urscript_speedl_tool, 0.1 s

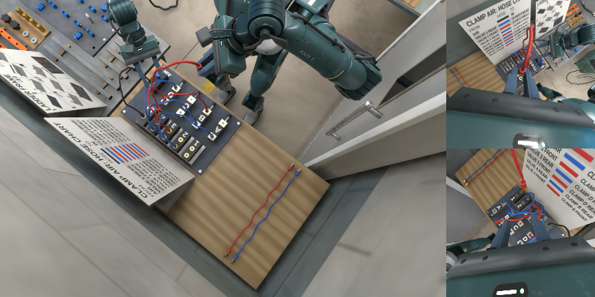R -231 875 409, 23 79 -57, -93 0 -38, 44. L -47 616 313, -57 82 -5, -10 -1 99, 14. Base. Camera 1208, 0 98 19, 100 0 0

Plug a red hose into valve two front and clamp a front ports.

speedl(in_tool([0.000, 0.000, 0.000, 0.00, 0.00, 0.00]), a=5) # right
rq_move(153) # right
speedl(in_tool([0.023, 0.059, -0.001, -0.03, 0.11, 0.13]), a=5) # left
rq_move(255) # left
set_base([0.000, 0.000, 0.00])
